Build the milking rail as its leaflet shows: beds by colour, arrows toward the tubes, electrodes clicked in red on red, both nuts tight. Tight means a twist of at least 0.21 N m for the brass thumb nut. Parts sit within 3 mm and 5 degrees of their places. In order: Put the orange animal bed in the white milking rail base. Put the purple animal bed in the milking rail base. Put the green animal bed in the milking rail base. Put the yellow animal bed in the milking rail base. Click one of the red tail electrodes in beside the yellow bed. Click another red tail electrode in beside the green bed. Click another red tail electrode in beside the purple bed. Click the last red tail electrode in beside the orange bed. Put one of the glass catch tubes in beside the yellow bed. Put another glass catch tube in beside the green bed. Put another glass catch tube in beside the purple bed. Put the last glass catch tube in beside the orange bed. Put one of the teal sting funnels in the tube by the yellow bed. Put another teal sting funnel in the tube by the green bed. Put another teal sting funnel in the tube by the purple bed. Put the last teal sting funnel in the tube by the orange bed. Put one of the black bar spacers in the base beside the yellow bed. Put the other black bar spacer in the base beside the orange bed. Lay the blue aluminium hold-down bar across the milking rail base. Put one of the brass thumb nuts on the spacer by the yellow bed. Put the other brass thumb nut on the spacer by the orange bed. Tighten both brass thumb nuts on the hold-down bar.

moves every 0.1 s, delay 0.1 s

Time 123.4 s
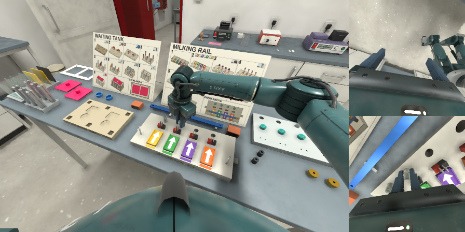C545 R507608348500600500562500422017e574547315 L382567280500600499598500481110e371537211 E500545

hold
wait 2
R500500500500500500515
R500500500500500500511
hold
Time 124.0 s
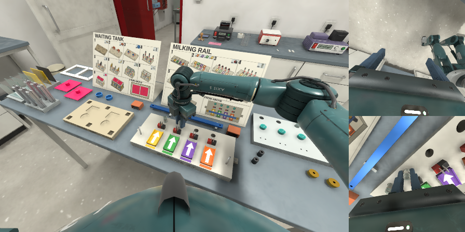C545 R507609348501600500562500422023e574547315 L382567280500600499598500481110e371537211 E500545

hold
R500494500
R501485500
R504475500500500500505
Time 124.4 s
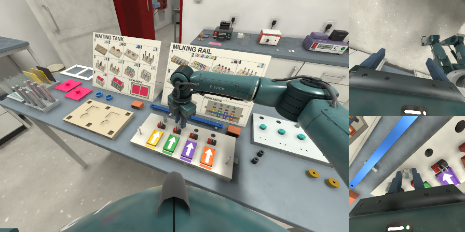C545 R507607348501600500562500422028e574546315 L382567280500600499598500481110e371537211 E500545

R510469500
R523470500
R539479501500500500500
R549489502
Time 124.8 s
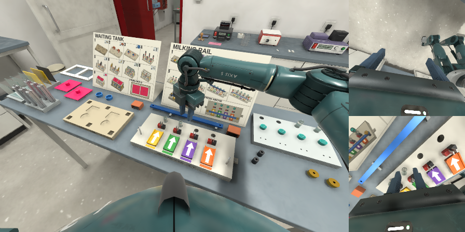C545 R515595348500600500562500422033e579541314 L382567280500600499598499481110e372537211 E500545

R554497501
R554500501
R553502502
R552502501
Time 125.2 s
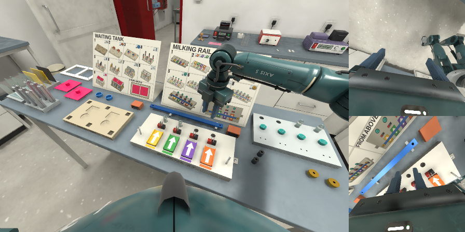C545 R537593349500600500562500422033e597540307 L382567280500600499598499481110e371537211 E500545

R552501499
R553500499
R553500500
R554500500e525496474
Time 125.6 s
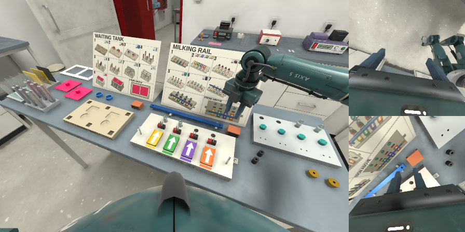C545 R560594349500600500562500422033e611540296 L382567280500600499598499481110e371537211 E500545

R555500501e523495474
R555501500
R553502498
R553501498
